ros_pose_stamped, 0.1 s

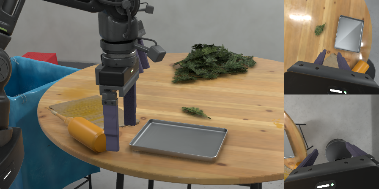R 460 47 992, 0 0 -100, 0 -100 0, 110. L 350 641 934, 30 -5 -95, -13 -99 1, 44. Camera 719 -776 1402, -24 90 -36, 97 25 -2
right_pose: {position: {x: 0.4602, y: 0.0474, z: 0.9925}, orientation: {x: 1.000, y: 0.000, z: 0.000, w: 0.001}}
right_gripper: {position: 0.1100}
left_pose: {position: {x: 0.3502, y: 0.6405, z: 0.9342}, orientation: {x: 0.986, y: -0.064, z: 0.155, w: 0.015}}
left_gripper: {position: 0.0439}

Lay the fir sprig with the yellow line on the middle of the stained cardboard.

right_pose: {position: {x: 0.4599, y: 0.0475, z: 0.9926}, orientation: {x: 1.000, y: 0.000, z: 0.000, w: 0.001}}
left_pose: {position: {x: 0.3946, y: 0.6569, z: 0.9095}, orientation: {x: 0.976, y: -0.077, z: 0.201, w: 0.017}}
